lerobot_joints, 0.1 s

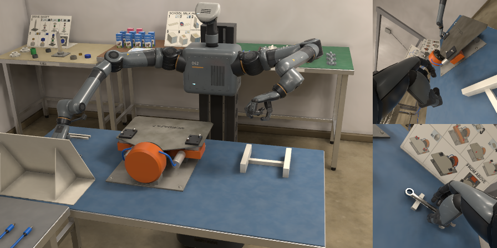R joints 68 80 -94 65 120 -27 -15, 642 -570 21, 2 0 -100, 100 3 2, 32, tips 17 23 123, 26 72 125, 6 71 124, -13 40 66. L joints 64 108 -58 112 147 -47 -72, 538 304 233, 35 -14 -92, -25 94 -24, 16, tips 17 -23 108, 26 -69 109, 6 -44 75, -13 -40 67. Torso joints 586. Base. Camera 2228 516 990, -87 -27 -41, -28 96 -3
{"right_j1.pos": 68.4, "right_j2.pos": 80.1, "right_j3.pos": -94.2, "right_j4.pos": 65.1, "right_j5.pos": 119.6, "right_j6.pos": -27.5, "right_j7.pos": -14.7, "right_grip.pos": 33, "right_thumb_x.pos": 16.9, "right_thumb_y.pos": 22.9, "right_thumb_z.pos": 123.4, "right_index_x.pos": 25.8, "right_index_y.pos": 71.9, "right_index_z.pos": 124.5, "right_middle_x.pos": 5.6, "right_middle_y.pos": 71.2, "right_middle_z.pos": 124.2, "right_ring_x.pos": -13.1, "right_ring_y.pos": 40.3, "right_ring_z.pos": 66.2, "left_j1.pos": 63.7, "left_j2.pos": 107.8, "left_j3.pos": -58.1, "left_j4.pos": 112.5, "left_j5.pos": 147.0, "left_j6.pos": -47.4, "left_j7.pos": -72.2, "left_grip.pos": 17, "left_thumb_x.pos": 17.5, "left_thumb_y.pos": -23.5, "left_thumb_z.pos": 107.6, "left_index_x.pos": 26.0, "left_index_y.pos": -68.7, "left_index_z.pos": 108.9, "left_middle_x.pos": 5.6, "left_middle_y.pos": -43.6, "left_middle_z.pos": 74.8, "left_ring_x.pos": -13.1, "left_ring_y.pos": -40.2, "left_ring_z.pos": 66.5, "t1.pos": 586.3, "forward.pos": 0.0, "left.pos": 0.0, "turn_left.pos": 0.0}

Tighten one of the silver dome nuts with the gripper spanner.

{"right_j1.pos": 68.3, "right_j2.pos": 80.2, "right_j3.pos": -94.2, "right_j4.pos": 65.2, "right_j5.pos": 119.6, "right_j6.pos": -27.3, "right_j7.pos": -14.8, "right_grip.pos": 30, "right_thumb_x.pos": 16.9, "right_thumb_y.pos": 24.9, "right_thumb_z.pos": 123.4, "right_index_x.pos": 25.8, "right_index_y.pos": 69.5, "right_index_z.pos": 124.6, "right_middle_x.pos": 5.6, "right_middle_y.pos": 69.2, "right_middle_z.pos": 124.2, "right_ring_x.pos": -13.2, "right_ring_y.pos": 40.3, "right_ring_z.pos": 66.3, "left_j1.pos": 63.7, "left_j2.pos": 107.8, "left_j3.pos": -58.1, "left_j4.pos": 112.5, "left_j5.pos": 147.0, "left_j6.pos": -47.4, "left_j7.pos": -72.2, "left_grip.pos": 17, "left_thumb_x.pos": 17.3, "left_thumb_y.pos": -23.9, "left_thumb_z.pos": 107.9, "left_index_x.pos": 26.0, "left_index_y.pos": -68.7, "left_index_z.pos": 108.8, "left_middle_x.pos": 5.6, "left_middle_y.pos": -43.6, "left_middle_z.pos": 74.9, "left_ring_x.pos": -13.3, "left_ring_y.pos": -40.0, "left_ring_z.pos": 66.1, "t1.pos": 586.3, "forward.pos": 0.0, "left.pos": 0.0, "turn_left.pos": 0.0}
